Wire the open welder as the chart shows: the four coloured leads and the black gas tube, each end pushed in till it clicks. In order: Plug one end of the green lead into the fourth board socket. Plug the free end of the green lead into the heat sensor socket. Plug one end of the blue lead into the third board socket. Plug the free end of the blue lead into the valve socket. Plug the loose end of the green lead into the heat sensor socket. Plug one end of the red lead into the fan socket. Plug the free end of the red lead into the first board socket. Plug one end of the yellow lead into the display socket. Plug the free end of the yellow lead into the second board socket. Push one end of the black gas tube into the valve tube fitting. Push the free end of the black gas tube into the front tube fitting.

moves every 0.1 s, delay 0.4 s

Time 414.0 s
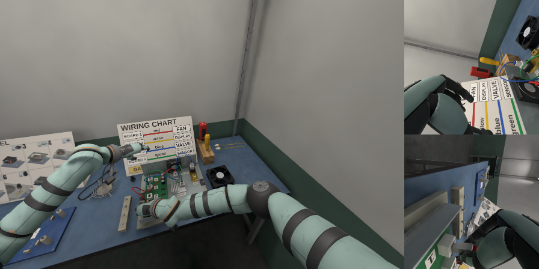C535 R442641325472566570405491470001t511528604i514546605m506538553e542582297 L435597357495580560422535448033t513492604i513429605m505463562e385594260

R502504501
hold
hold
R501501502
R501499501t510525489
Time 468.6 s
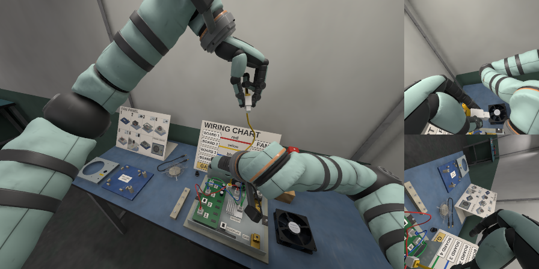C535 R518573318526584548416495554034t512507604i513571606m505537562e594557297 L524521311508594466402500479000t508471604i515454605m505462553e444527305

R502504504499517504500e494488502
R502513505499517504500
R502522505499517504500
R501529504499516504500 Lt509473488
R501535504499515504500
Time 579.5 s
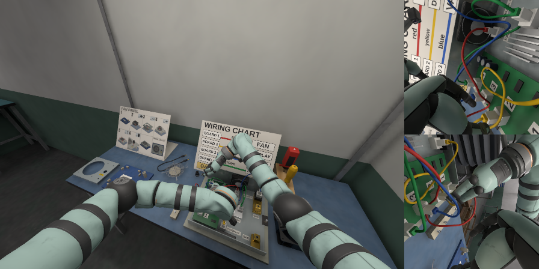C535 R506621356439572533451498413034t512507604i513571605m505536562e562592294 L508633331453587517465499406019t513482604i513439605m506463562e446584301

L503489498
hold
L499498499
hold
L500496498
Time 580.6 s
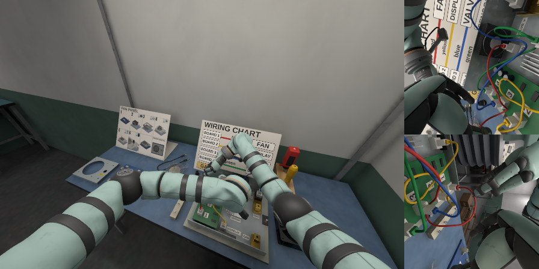C535 R506621355439572533451498413034t512507604i513571605m505536562e562592294 L512617329453587517465499406028t512489604i513432606m506463562e450576304

L499454500e500452503
L499464499
L500479499
L500492499
hold
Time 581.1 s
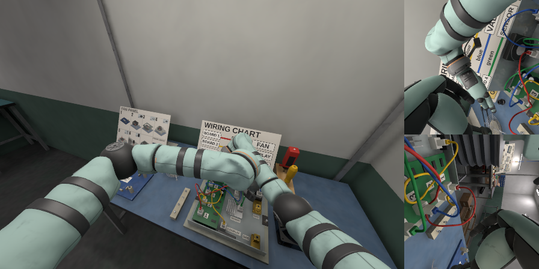C535 R506621355439572532451498413034t512507604i513571605m505536562e562592294 L512591330453587517465500407028t512489604i513432606m506463562e450550308

hold
L496501501500498499500
L483510510498490497500
L460525525495475494500e475506502
L429542540493458491500e458505500
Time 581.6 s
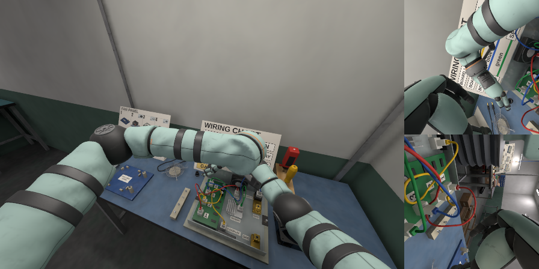C535 R506621356439572532451498413034t512507604i513571605m505536562e562592294 L512584330453587517465499406028t512489604i513432606m506463562e450546308

L397555547495442488500e443505496
L367562543500429487500e435505490
L343562529506421490500e429507481
L329553509512419494500e429507473
L329542488516423500500e437504468
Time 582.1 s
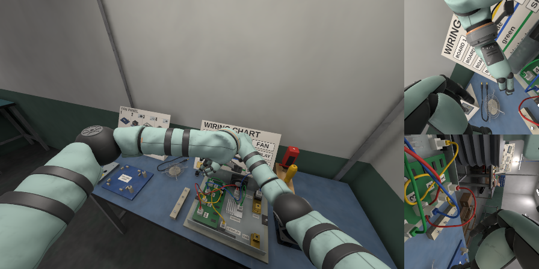C535 R505621356439572533451498413034t512507604i513571605m505536562e561592294 L489599343462592488513493401028t513489604i513432606m506463562e432548307

L345528472518433505500e449500467
L377514466516448508500e463499472
L419505471511466508500e478500481
L462500484505484505500
L490498495502495502500
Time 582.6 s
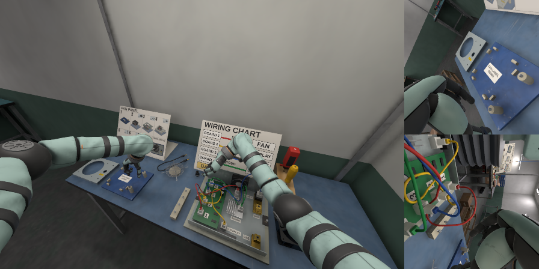C535 R506621355439573533451498413034t512507604i513571605m505536562e563592293 L404629348505599485600495501028t513489604i513432606m506463562e397549291

hold
L502498499
hold
R502494496500502499500
R504486493499506496500
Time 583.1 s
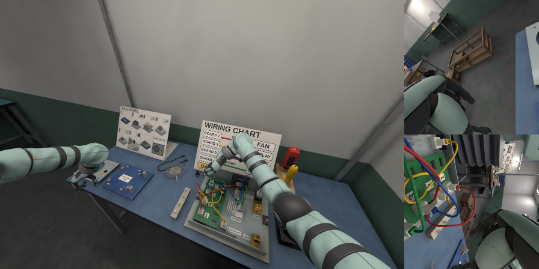C535 R506621356439572533451498413034t512507604i513571605m505536562e562592294 L373632339501600500590499544028t513489604i513432606m506463562e390549286

R507480490498510494500
R510479486497513492500
R511481484497514492500
R511485483498515494500
R510489482498516495500
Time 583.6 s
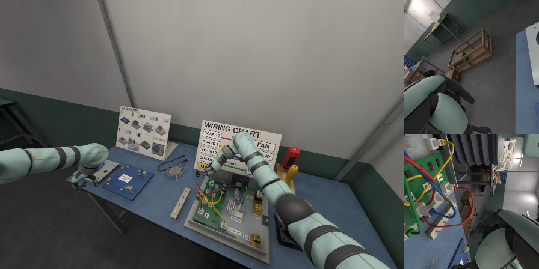C535 R507617354445575536445499416034t512507604i513571605m505536562e567595292 L373632339501600500590499543028t513489604i513432606m506463562e390549286

R510492481498517496500
R511495480499517497500
R511497478499517499500
R510499477499517500500
R510502477500517501500
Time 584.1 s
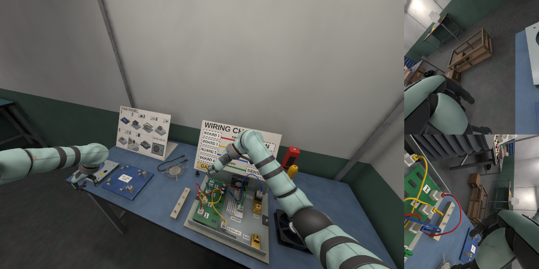C535 R513610346468583546423505436034t512507604i513571605m505536562e578601285 L373632339501600500590499543028t513489604i513432606m506463562e390549286

R510506476500517503500e507521472
R510509475500517504500e504524467
R509510477500515504500e502522467
R507510481500512503500
R504507487501508502500
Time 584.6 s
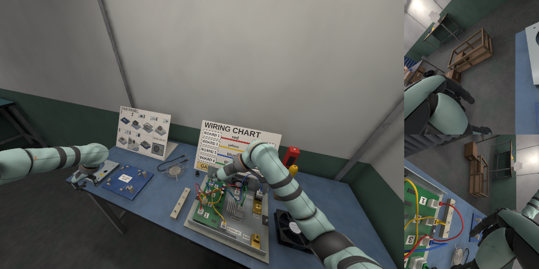C535 R519610334485583553406505466034t512507604i513571605m505536562e586610272 L373632339501600500590499543028t513489604i513432606m506463562e390549286

R502503494
hold
R500499499499500500500
hold
R501498499
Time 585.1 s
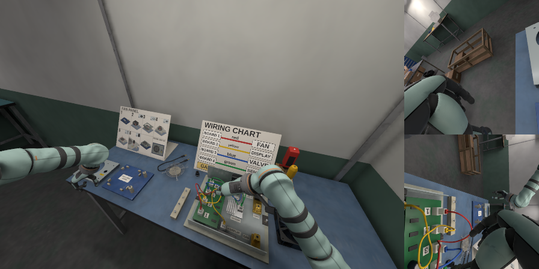C535 R523615325493582557401500488034t512507604i513571605m505536562e587619259 L373632340501600500590499543028t513489604i513432606m506463562e390549286

Lt500501500i500499500
Lt500506501i500494501
Lt500513501i500486500
R501499499 Lt500518499i500482498
Lt500516498i500486497
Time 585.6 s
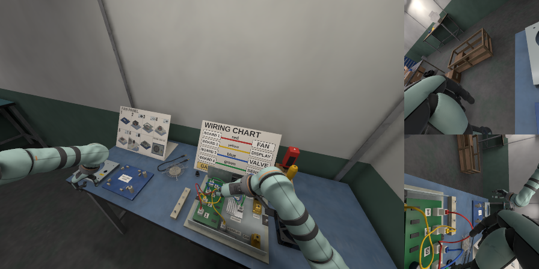C535 R523615325493583556401500488034t512507604i513571605m505536562e587618260 L373632340500600500590499543028t513489604i513432606m506463562e390549286

Li500492498
hold
hold
hold
hold
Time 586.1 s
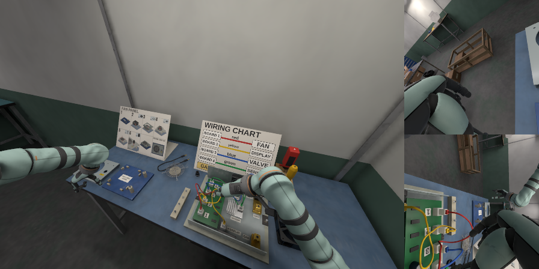C535 R523615325493583556401500488034t512507604i513571605m505536562e587618260 L373632340500600500590499543057t512508604i513413604m506463562e390549286

B500501495
B500503483
B500506468
B500508454
B499510444
B499511436
B500511431
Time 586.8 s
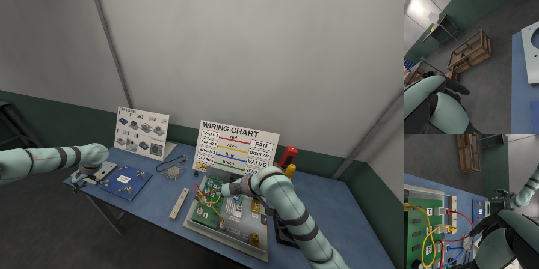C535 R523615325493583556401500488034t512507604i513571605m505536562e587618258 L373632340500600500590499543061t512511603i512411604m506463562e390549288

B500512430
B499512433
B499510439
B500508449
B500507462
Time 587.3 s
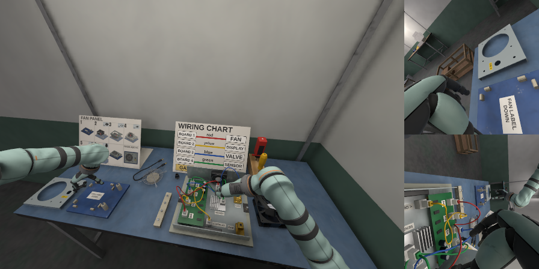C535 R523615325493583556401500488034t512507604i513571605m505536562e587618258 L373632340501600500590499543061t512511603i512411604m506463562e391549289

B500504476
hold
hold
hold
hold
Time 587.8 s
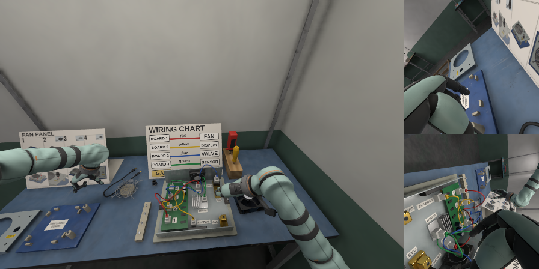C535 R523615325493583556401500488034t512507604i513571605m505536562e587618259 L373632340500600500590500543061t512511603i512411604m506463562e390549287

hold
hold
hold
hold
hold
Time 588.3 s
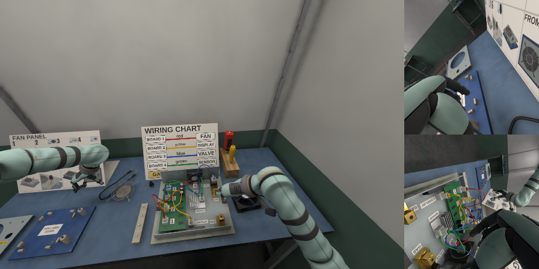C535 R523615325493583556401500488034t512507604i513571605m505536562e587618260 L373632340500600500590499543061t512511603i512411604m506463562e390549286

L501507498
L500528497500499500500e511516511
L499541497e517522515
L500531498500500501500e514519511
L501512499e507509505
L501501498
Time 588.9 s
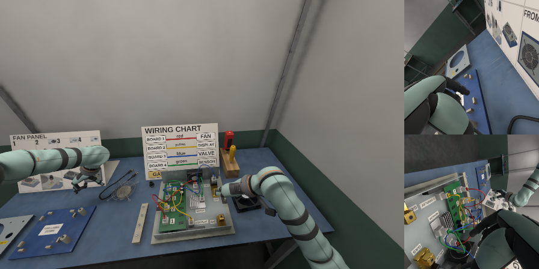C535 R523615325493583556401500488034t512507604i513571605m505536562e587618260 L373639339501600500590499544061t512511603i512411604m506463562e392552288

hold
hold
hold
hold
L502498500
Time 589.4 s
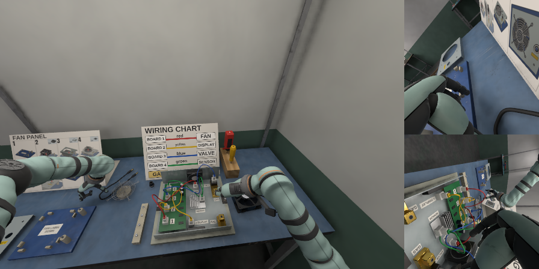C535 R523615324493583556401500488034t512507604i513571605m505536562e587618260 L373647339500600500590500544061t512511603i512411604m506463562e395557291

hold
hold
hold
Lt500497501i500507502
Lt500492501i500513495
Lt500490498i500516490
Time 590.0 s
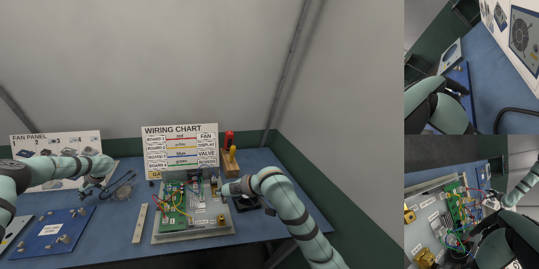C535 R523615325493583556401500488034t512507604i513571605m505536562e587618260 L373647339500600500590500544061t512511603i512411604m506463562e395557291

Lt500489493i500512487
Lt501489487i501509491
Lt500490488i500503496
Lt500493493i501503499
Li500501500
Lt500499500i500502500
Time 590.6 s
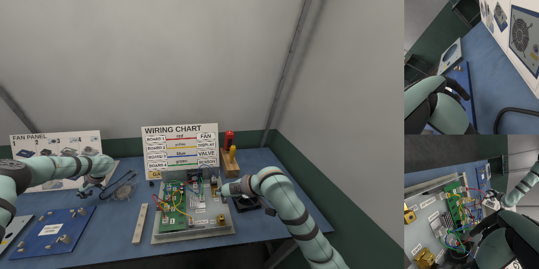C535 R523615325493583556401500488034t512507604i513571605m505536562e587618260 L373647339500600500590500544036t513496598i513432592m506463562e395557291

Lt500493498i501507498m500500499
Lt500498499i500501500m499500500
Li500499500
hold
hold
hold
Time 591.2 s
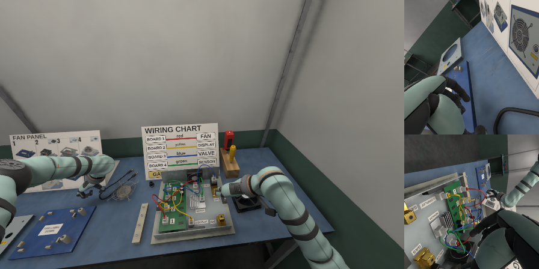C535 R523615325493583556401500488034t512507604i513571605m505536562e587618260 L373647339500600500590500544023t513486590i514438590m506463562e395557291

L502502500t500498500i500502500
L502507501t500499500i500501500
L502512502t500497500i500504500m501500498
L503514503t501497500i501504500m500500501
L503514502t501492500i500505500
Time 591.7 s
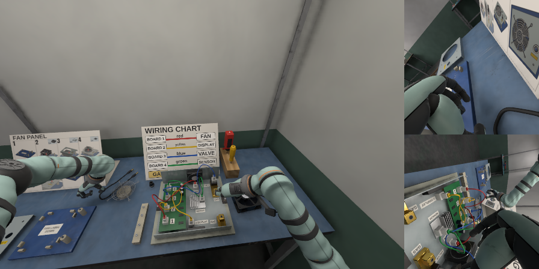C535 R523615325493583556401500488034t512507604i513571605m505536562e587618260 L373648339500600500590500544025t513487590i513436591m505463562e396558291

L502512501501501500500t501492500i500505500
L501510501t500498500i500504500
L501507501t500499500i500503500
L501505499
L500503499t501498500
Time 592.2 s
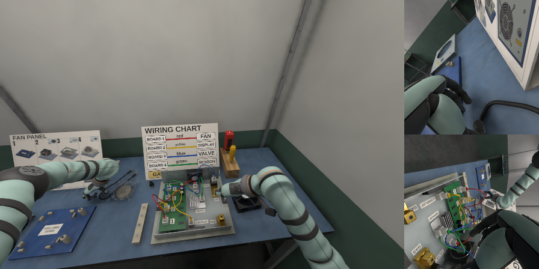C535 R523615325493583556401500488034t512507604i513571605m505536562e587618260 L374656341500600500590500544015t514480590i514441591m505463563e400565293

Lt501500500i500502500m500500499
L501499499t500498499i500504499m500500497
Lt500498499i501504499
Lt500497499i501504499m501500497
Li500502500m501500497
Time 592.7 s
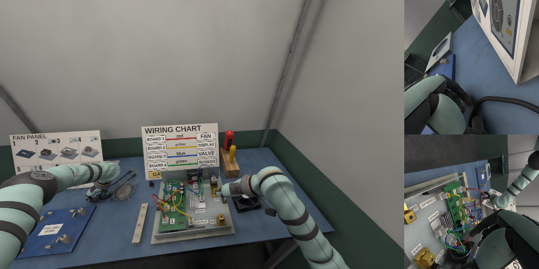C535 R523615325493583556401500488034t512507604i513571605m505536562e587618260 L374659341500600500590500543011t514478590i514444591m505463562e401569293

Lt500498500i500503500
Lt500498500m500500497
L501497498t500498500i500502500
Lt500498500i500502500m500500498
L500496499t500498500i500502500m500499498
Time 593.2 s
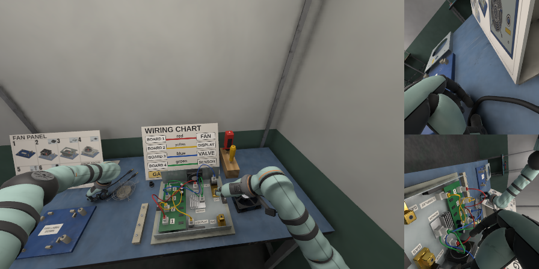C535 R523615325493583556401500488034t512507604i513571605m505536562e587618260 L374660341500600500590500543006t514475589i515449590m506463557e401569293

L500495499t500498500i500502500
L496494497t500497501i500503501m500500508
L490493495t500496501i500503501
L486493493t500496501i500504501
L484494492t500496500i500504500
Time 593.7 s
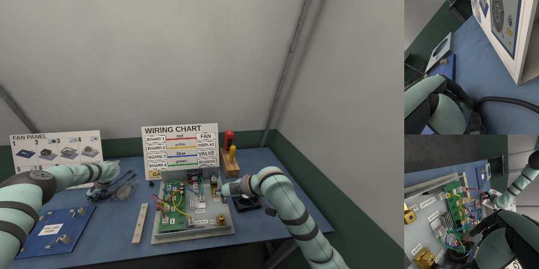C535 R523615325493583556401500488034t512507604i513571605m505536562e587618260 L374659341500600500590500543002t515472590i516452590m506462554e401568293

L481494491t500496500
L480494490t500496500i500502500
L480493489t500500499i500501500
L481493489t501498498i501504498m500500499
L480493490t501496498i501505497m500500497
